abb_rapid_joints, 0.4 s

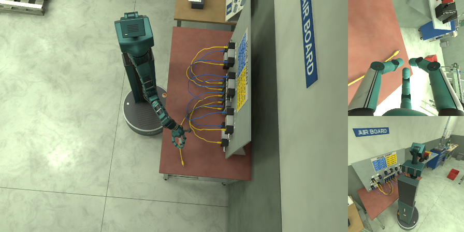R joints -12 15 95 29 -76 55, 617 149 159, 81 3 -59, 33 -85 40, 16, tips 0 -16 153, 14 8 152, -14 8 153. Torso joints 771. Base. Camera 973 -48 2122, -29 10 -95, 25 97 3
MoveAbsJ [-12.4,15.5,94.7,29.1,-75.9,55.2], vmax, fine, tool0;
g_MoveTo 16.2;
Set_thumb [0.0,-16.1,152.6];
Set_index [14.3,8.2,152.3];
Set_middle [-14.4,8.3,152.6];
Set_torso [771.2];
Set_base [0.0,0.0,0.0];

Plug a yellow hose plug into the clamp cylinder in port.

MoveAbsJ [-12.4,15.6,95.4,29.0,-76.6,55.6], vmax, fine, tool0;
g_MoveTo 16.4;
Set_index [14.4,8.2,152.2];
Set_middle [-14.8,7.8,152.6];
Set_torso [730.4];
